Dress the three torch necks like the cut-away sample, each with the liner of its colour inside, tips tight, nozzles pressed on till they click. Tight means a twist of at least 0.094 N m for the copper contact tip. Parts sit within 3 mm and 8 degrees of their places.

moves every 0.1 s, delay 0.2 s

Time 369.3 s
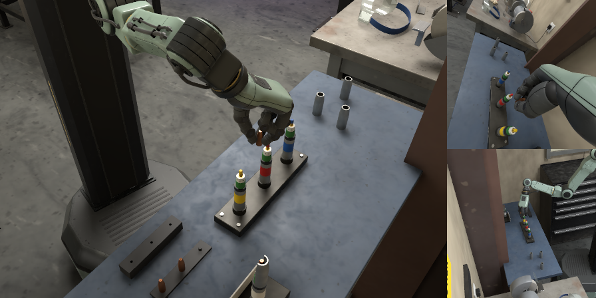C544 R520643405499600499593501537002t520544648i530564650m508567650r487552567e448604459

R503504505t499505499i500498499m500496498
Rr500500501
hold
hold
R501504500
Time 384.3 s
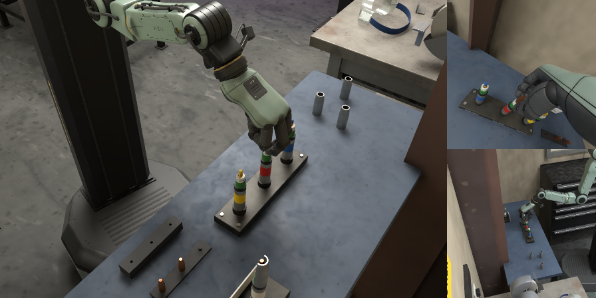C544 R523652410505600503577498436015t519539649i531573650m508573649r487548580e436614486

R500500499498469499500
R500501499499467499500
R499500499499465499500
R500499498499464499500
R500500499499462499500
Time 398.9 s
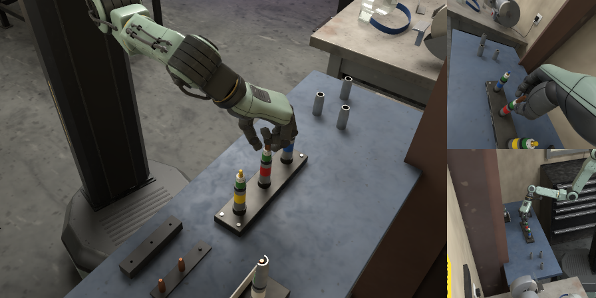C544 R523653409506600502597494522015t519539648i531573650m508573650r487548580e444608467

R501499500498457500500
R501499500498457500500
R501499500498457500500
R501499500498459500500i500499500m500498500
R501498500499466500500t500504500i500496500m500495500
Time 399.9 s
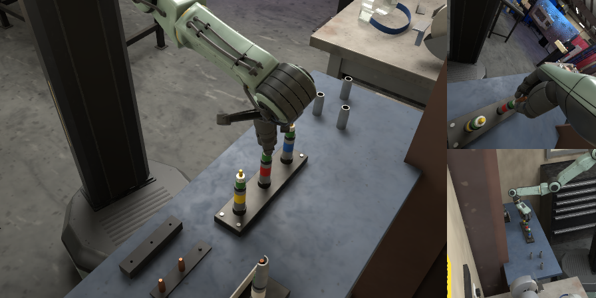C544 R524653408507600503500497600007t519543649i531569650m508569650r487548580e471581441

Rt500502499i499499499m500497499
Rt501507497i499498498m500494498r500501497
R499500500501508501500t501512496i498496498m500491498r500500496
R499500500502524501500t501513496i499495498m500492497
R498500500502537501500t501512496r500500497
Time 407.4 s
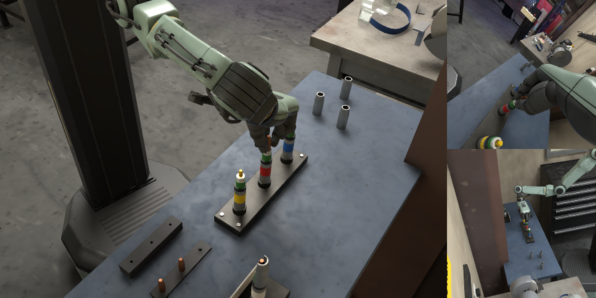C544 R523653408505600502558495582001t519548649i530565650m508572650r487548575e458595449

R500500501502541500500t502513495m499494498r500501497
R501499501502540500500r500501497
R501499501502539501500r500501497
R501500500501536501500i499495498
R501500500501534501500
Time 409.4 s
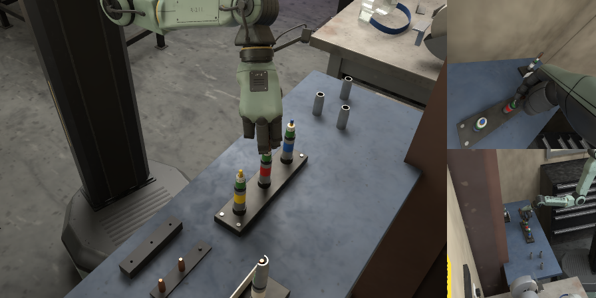C544 R525653411507600504489504401000t521549648i531564649m508570648r487552568e447611484

R497499498504542503500t500511496i499497499m500498499
R496499498503535503500t500504499i500499500m500499500
R496499499502525502500t501500500i500501500m500501500
R496499499502514501500
R498499500502503501500t500500499i500502500m500502500
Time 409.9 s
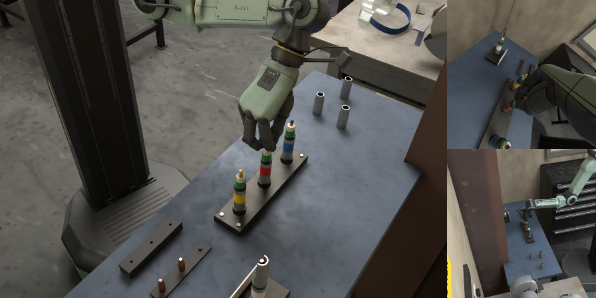C544 R526653410507600503425507434000t520548649i530563649m507570648r487552568e467602475

R498500501501484501500t500501499i500502500m500502500
R498500501499466500500t500500499i500504500m500503500
R497500502498459499500t500498499i500505500m500504500
R497501503498457499500i500503500m500502500
R497501502497457499500m500499500
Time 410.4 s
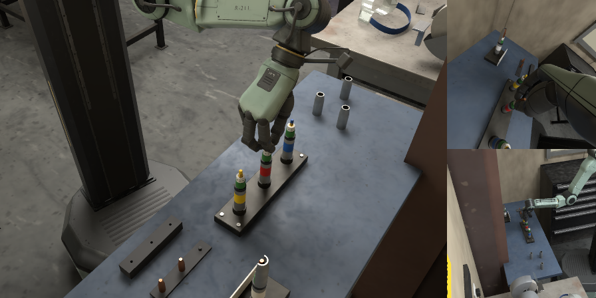C544 R525652409507600504434507425006t520544649i531565649m507573648r487552568e464604476

R497501501497460499500i500501500r500500501
R498502500498462499500t500498501i500502501r500499503
R498502500498464499500m500498501
R498501501498467498500r500499502
R498501501499468498500t500499500i500501500r500498504
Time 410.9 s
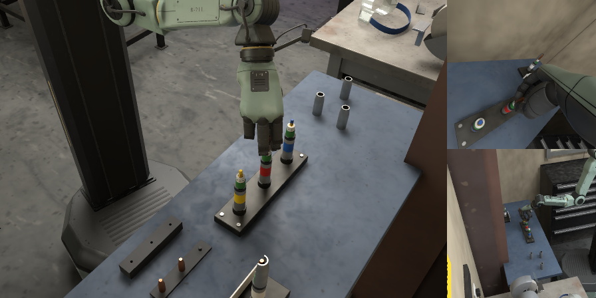C544 R524652410505600504505504400010t520542648i531569649m507573648r487552569e445612485

R498501500499469499500i500501500m501500500r500498506
R499501499498469499500i500502500m501501500r500499506
R500501499498470498500r500499505
R499501500499470499500
R499501500499470499500r500500502
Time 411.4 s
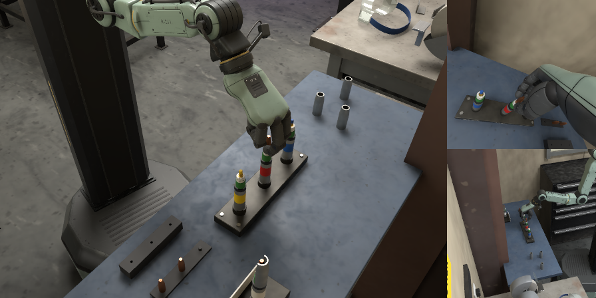C544 R524652410505600503561499421013t520540649i531572650m508572649r487549576e437614486

R499501500499470499500
R499501500499469499500r500500501
R500501499499468499500t499499500
R500500498499466499500
R500500498499464499500
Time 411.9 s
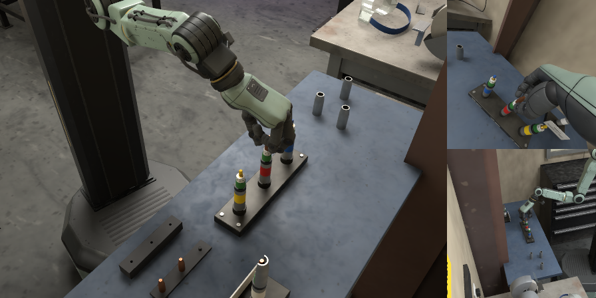C544 R523652410505600503594496467013t520540649i531573650m508573649r487549579e438613480

R500501499499462499500
R500501499498460499500
R500500499498458499500
R500499499499457499500
R501499499499457499500
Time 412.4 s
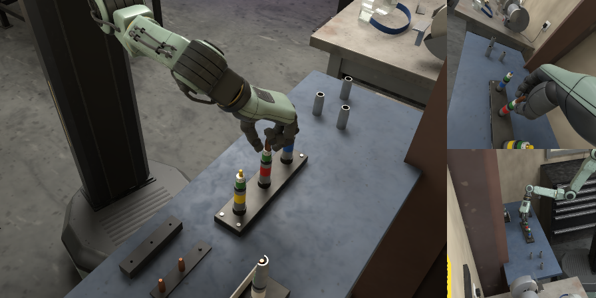C544 R523653409506600502594494535014t519539649i531573650m508573649r487548580e446606463

R501499500498457499500
R500499500498459500500t500502500m500499500
R500499501499466500500t500505500i500496500m500496500
R500499501499475500500t500505500
R500499501500486500500t500505500i500496500m500495500
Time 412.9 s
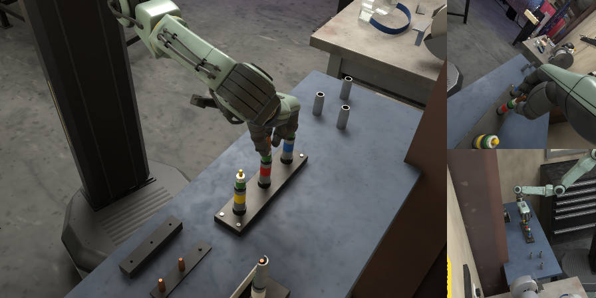C544 R524653408507600502540496591014t519539649i531573650m508572649r487548580e462591446

Rt500505500i500501500m500495500
R499499500500500501500t500505500i500501500m500498500
Rt501504498i500497499
R500500500500502500500t501508497i499495499m499496498r500500497
R499500500501516501500t501505498i499496499m499497498r500500496
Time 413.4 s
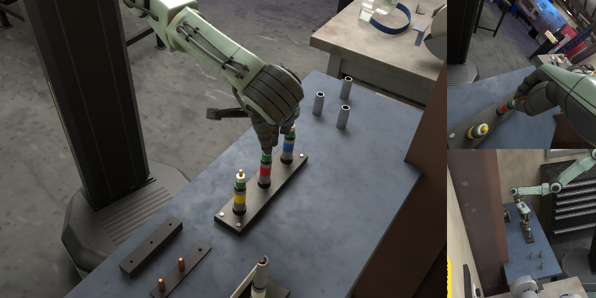C544 R524653408507600503517496598005t519545649i531571650m509568650r487548580e468585442

R499500500502532501500t501506498m499496498
R498500501502540501500t501507498i499496499m500497498r500500497
R498499501502542501500t501508497i499495498r500500497
R499500501503543501500t501510497i499494498m500496498r500500497
R500500502503543501500t502511496m500495497r500501497
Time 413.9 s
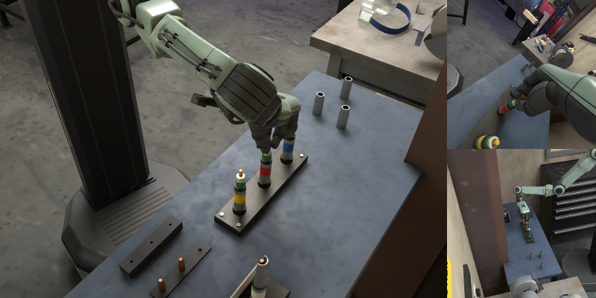C544 R524653408505600503555495584002t519547648i531569650m508567649r487548575e459594448

R500499502502543501500r500501497
R500499502502541500500i499494498m500495498r500501497
R501499502501539500500m500496499r500501497
R501499502501537501500
R501499502501535501500
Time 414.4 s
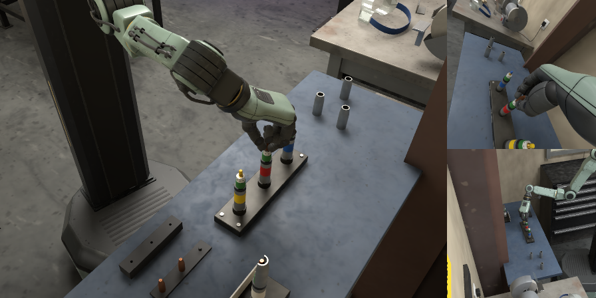C544 R523653409505600504598495518000t519548648i531568650m508565648r487549570e444608467

R501499501501533500500t503511496i498494498r500502499
R501499501501531500500
R501499501501530501500
R502499501501530501500
R502499500501530501500
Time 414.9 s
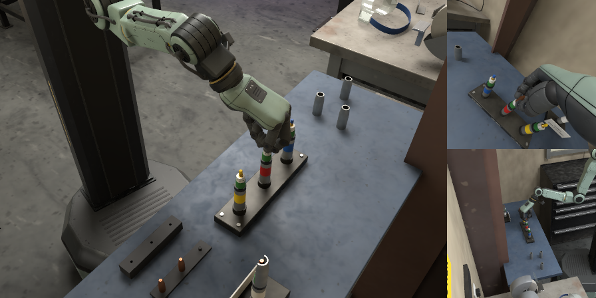C544 R523653410506600504589497454000t519548648i531568650m508564648r487552568e437613482

R502499500501530501500
R502499500501530501500
R502499500502530502500
R502499499502531502500i499493498m500499500
R502499499502533502500
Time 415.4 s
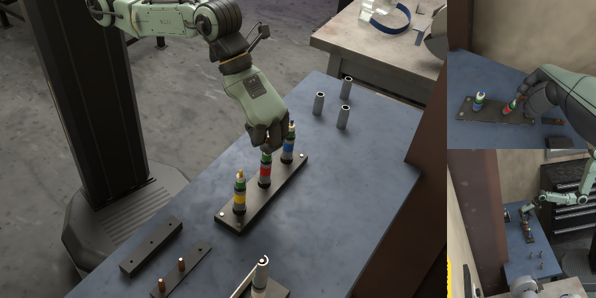C544 R524653410506600504550500413000t519547648i531568650m508564648r487552568e437614487

R502498499502534502500
R502499499502535502500
R502499499502537502500
R502499499502540502500
R502499498503542503500
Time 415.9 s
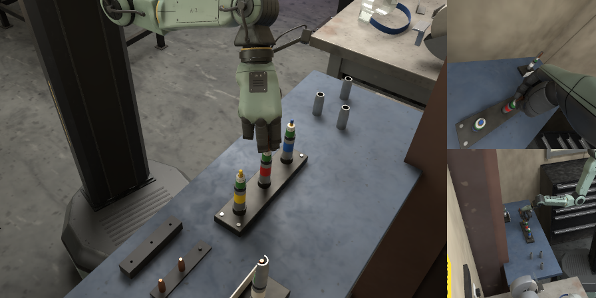C544 R524653410507600504489505401000t519547648i531567650m508564648r487552568e448611484

R502499498503541503500t502510497i498495498
R502499498503534502500t501504499i499498499
R501498498502525502500t501500500i500501500m500501500
R500498498501514501500t501499500
R499498499501502501500i500501500m500502500
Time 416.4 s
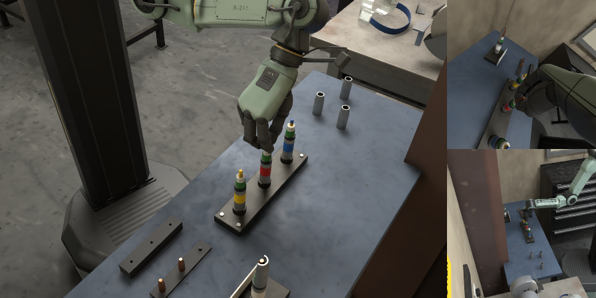C544 R525653410507600503425508434000t518547648i531567650m508564649r487552568e467602474

R499498500500484500500t501500499i500502500
R499499500498467499500t501499499i500503500m500504500
R498499500497459499500t500497499i500505500m500505500
R498500501497458499500t500497500i500503500m500505500
R498501501498459498500m500502500
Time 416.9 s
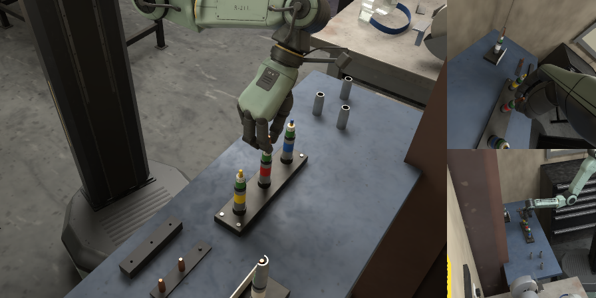C544 R525652410506600504434507425005t518543648i531569650m508566648r487552568e464604476

R499501500498461498500m500502500r500498503
R499500500497464498500t501499501m500502501r500499506
R499500501497465498500r500499506
R498500501498467498500r500499507
R498501500498469498500r500498505
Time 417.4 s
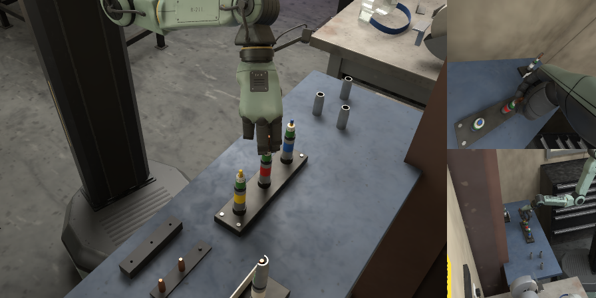C544 R524652410505600504504504400013t519540648i531573650m508571649r487550571e445612485

R499501499498470498500r500498505
R499501499499471499500
R499501499499471499500
R499501500499471498500
R499501500499471498500
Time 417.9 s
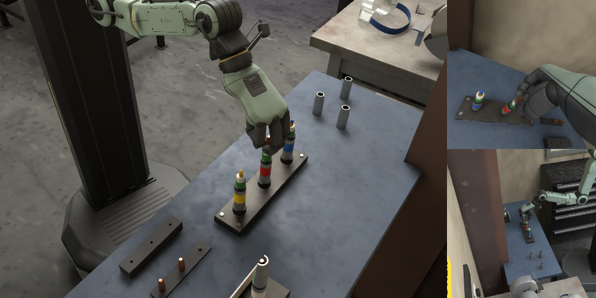C544 R523652410505600503560500420014t519540649i531573650m508572649r487548579e437614487

R500500499499470499500
R500500499499469499500
R500500499499469499500
R500501498499467499500
R500501498499465499500
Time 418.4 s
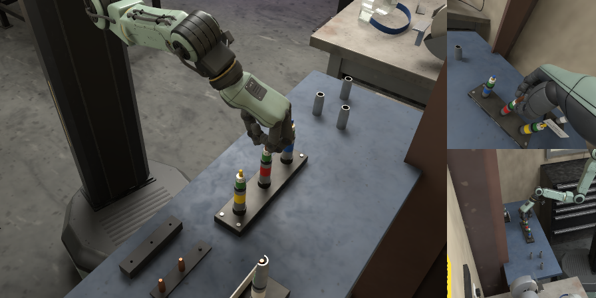C544 R523652410505600503594496465014t519540649i531573650m508572649r487548580e438613480

R500500498499463499500
R500500499498460499500
R500500499498458499500t500501500
R501500500499464500500t500504500i500497500m500497500
R501499500500473500500t500505500i500496500m500496500
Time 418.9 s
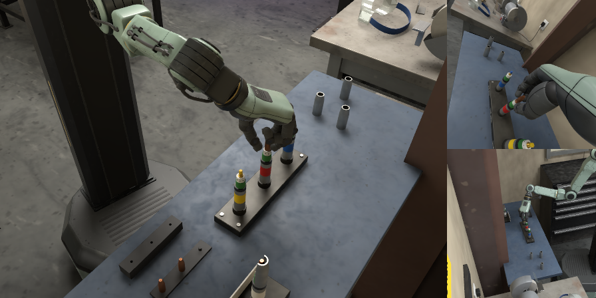C544 R523652409506600502594494532014t519540649i531573650m508572649r487548580e445607464

R500499500500484500500t500505500i500496500
Rt500504500i500496500m500501500
Rt500504500i499500500
Rt500504500
Rt500501500i499499500m500499500
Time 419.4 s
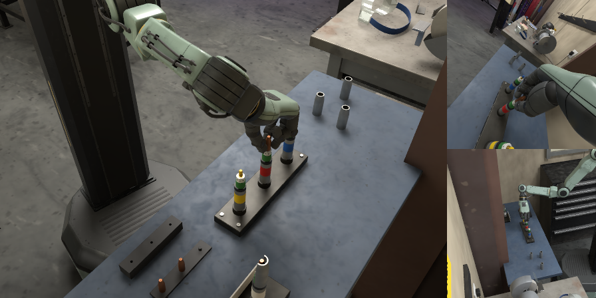C544 R523652408506600502572494569005t519545649i531569650m508570650r487548580e453599454

Rt501506498i499495499m500495499r500500498
R501500501501506500500t502511495i499492497m500492497r500500496
R500500501502522501500t502514495i499491497m500492497
R499499501502537502500t501510496i499495498m500496498r500500496
R499499502502541501500t501510496i499495498m500497498r500500497
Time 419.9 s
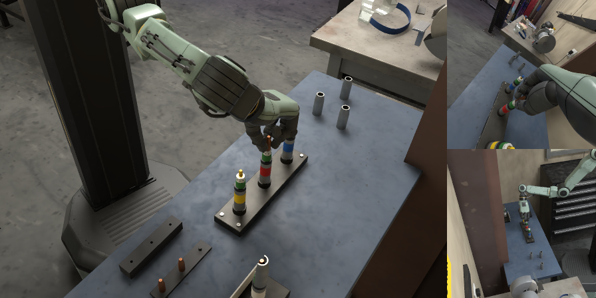C544 R523652409506600503575494566002t519547649i530568650m508569650r487548578e453600454

R500499502502540501500t502512496i498494498m500496498r500500497
R500499501502538501500t502513496i498493498m500495498r500501497
R500499500501536501500t503514495m500494497r500501497
R501499500501534501500i498492497r500501497
R501499500501533500500m500493497r500501497
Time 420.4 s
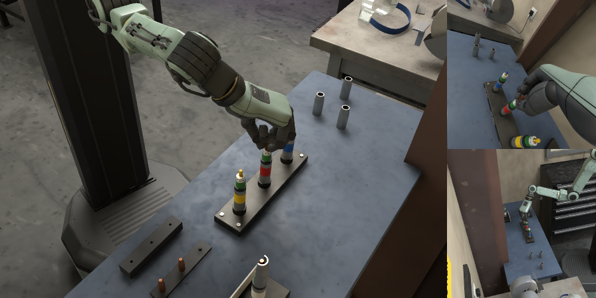C544 R523652409505600504600495499000t518549648i531567650m508569649r487549572e441610472

R501499500501531500500
R501499499501530501500
R501499499502530501500t503515495r500502499
R500499499502530501500
R500499499502530501500
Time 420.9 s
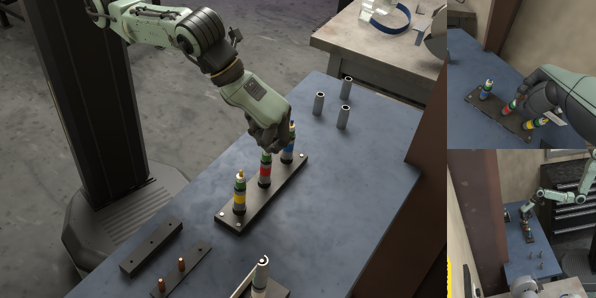C544 R523652410505600504581498442000t518548648i531566649m508569649r487550568e436614484

R500499499502530501500
R499500498502530502500
R499500498502532502500i499495498
R499500498502534502500
R499499498503534502500t507516495
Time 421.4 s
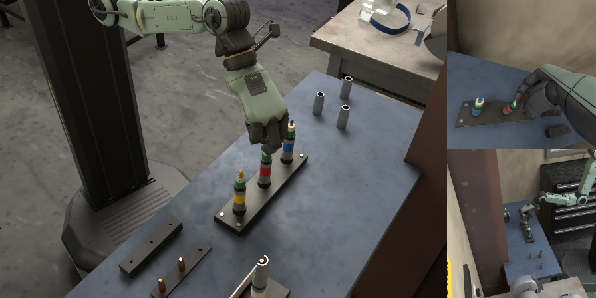C544 R524652411506600504537501407000t516548648i531565649m509569649r487552568e439614487

R499499498503536502500
R500499498503539502500t506515495i498494498
R500499498503541503500
R499500498504543503500
R499500498504543502500
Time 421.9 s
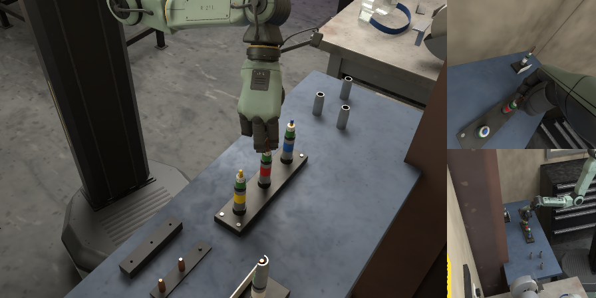C544 R525652410507600503471505404000t514548648i531564649m509568649r487552568e452610482

R498499499503529502500t511515495i499499499m499492497
R497499499502512502500
R497499500
hold
Rt509515496i499496499m500495498
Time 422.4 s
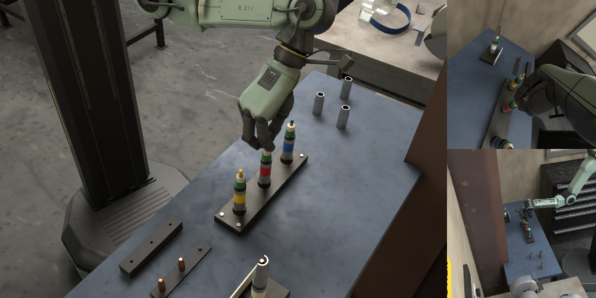C544 R525652410507600503423507437000t511548647i530563648m508569649r487552568e468601474

Rt509510497i499498499m500497498r500499502
R497499499501500500500t508500500i500504501m500502500r500497507
Rt508491501i501509501m500506501r500498508
Rt508490501i501510501m500507501r500499507
Rt505492501i500508501m500506501r500499506
Ri499503500m500502500
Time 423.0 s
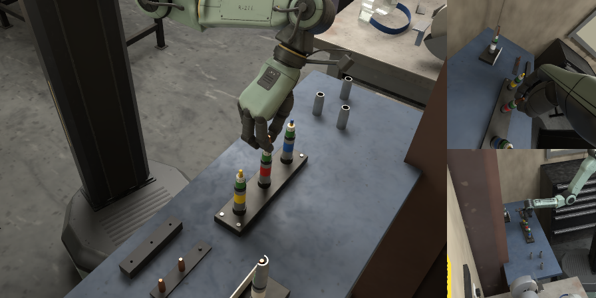C544 R525652410507600503423507437005t516544648i531568649m508569649r487549574e468601474

Rt500499500
R500500501500499500500t499501500i500499500
R500500501500485500500
R499501501499468499500
R498500501497460498500
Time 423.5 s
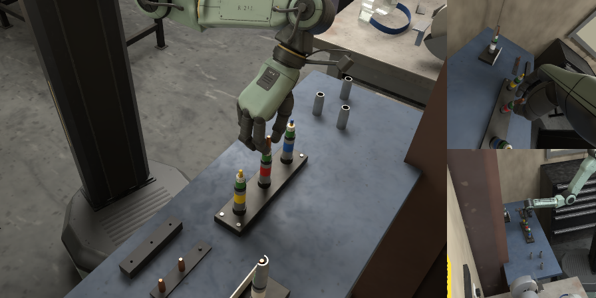C544 R525652410507600503423507436018t520537649i531574650m508574650r487548579e467601474

R498500501497458498500
R498500501497459498500
R498500500497462498500
R499500500497464498500
R499500500498465498500
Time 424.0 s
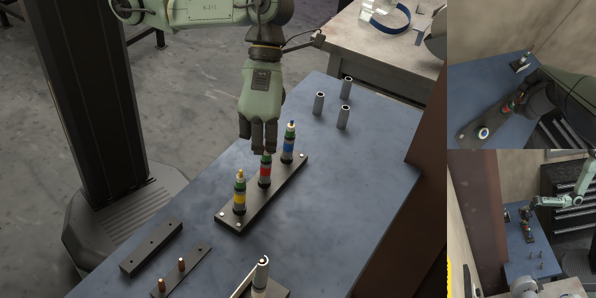C544 R524652410506600505483505402017t519538649i531574650m508574650r487548580e450610483

R499500500498467498500
R499500500498469498500
R499501500498470498500
R499500499498470498500
R499500499499471498500
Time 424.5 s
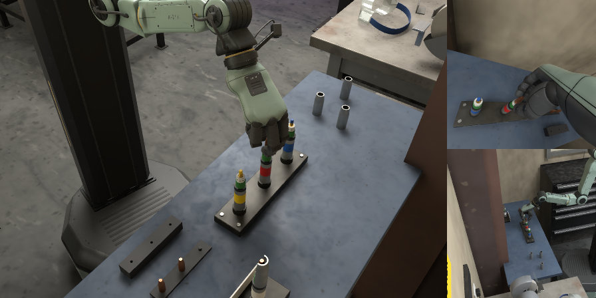C544 R523652410505600504546501411017t519538649i531574650m508574650r487548580e438614487

R499500499499471498500
R499500499498471498500
R500500499498470499500
R500500499499468499500
R500500498499469499500
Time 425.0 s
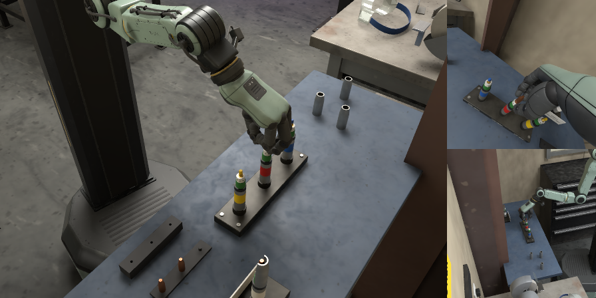C544 R523652410505600503586497449017t519538649i531574650m508574650r487548580e436613483

R500500498500479499500
hold
hold
R500499501500500500500
hold
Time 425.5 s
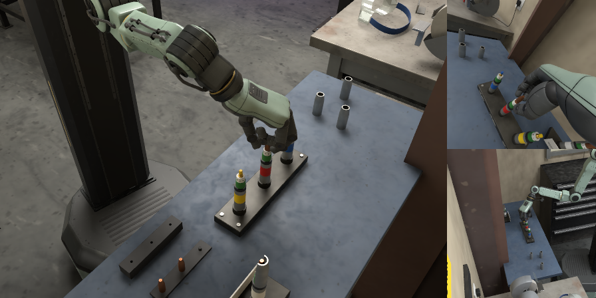C544 R523652409506600503599495490017t519538649i531574650m508574650r487548580e440611475

R500500500
R500501501
R501501503t500502500i500499500m500499500
R501500503t500506500i500495500m500496500
Rm500495500
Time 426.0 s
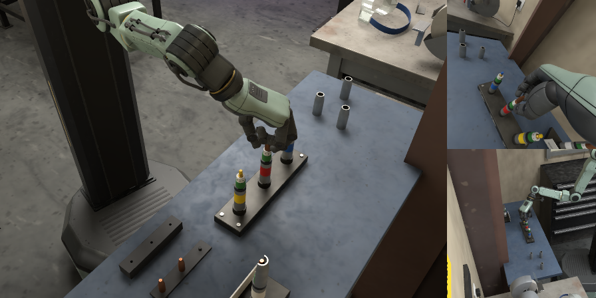C544 R523652409506600503599495490017t519538649i531574650m508574650r487548580e440611475

Rt500506500i500495500m500495500
Rt500506500i500495500m500501500
Rt500505500i500495500
Rt500500499i500494500
Rt500505498i499498499m500496499
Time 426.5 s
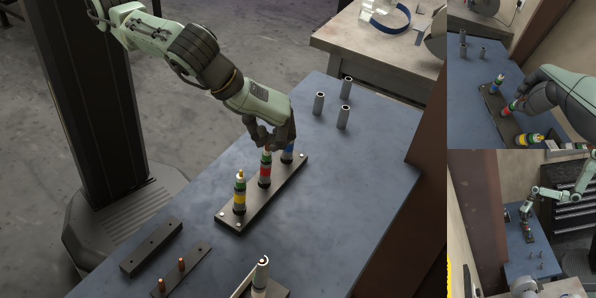C544 R523652410506600503599495490006t520545649i531568650m508571650r487548580e440611475

Rt501510496i499497498m500493498r500500497
Rt501509497i499499498m500494498r500500496
hold
R500499500500501500500t500510497i499499500m500494498r500500497
R500499500501511501500t500511496i499498499r500500497
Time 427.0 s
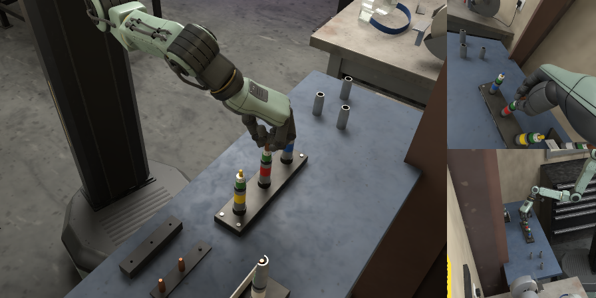C544 R523652410506600503599495490001t520547648i530563649m508571650r487548577e440611475

R501500501501524501500t500511497i499497499m499493497r500500497
R500500501501531501500r500501497
R500499501502531501500r500501497
R501499501502530501500t502512496i499497499m500492497r500501497
R501499500501530501500t503513495i499496499m500490496r500501497
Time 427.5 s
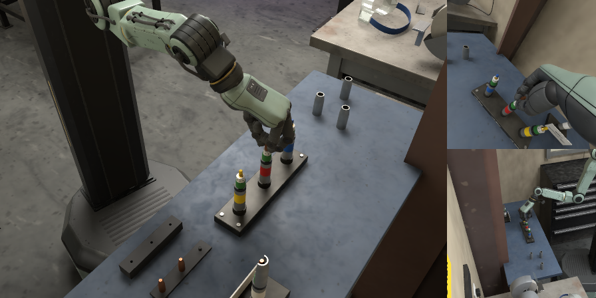C544 R523652411505600504592497461000t519549648i530563649m508571650r487549572e437613481

R501499500501529501500t504514495
R501500500501530501500i500498499m499489495r500501498
R500500500502530501500t505514495r500502499
R500500499502530501500
R501500499502531502500
